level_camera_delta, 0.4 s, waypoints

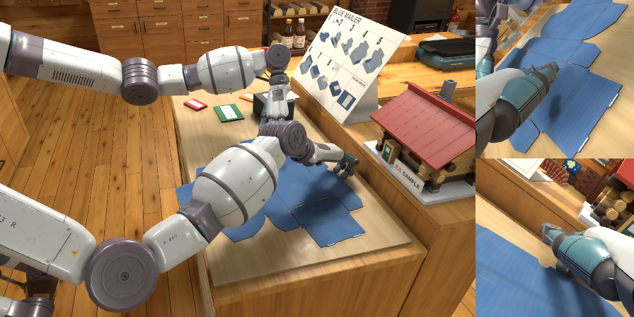R 245 608 755, 20 98 7, 92 -21 34, 0, tips 83 118 98, 33 101 130, 7 106 137. L 125 589 964, 11 99 0, 2 0 100, 35, tips 72 -128 91, 38 -177 120, 6 -190 125. Base. Camera 1388, 0 57 82, 100 1 0

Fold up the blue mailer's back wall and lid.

R465503489500500500500t500500499i500501500m500499500 L500500499500499500499t500499500i499500501m500500500 B500500500
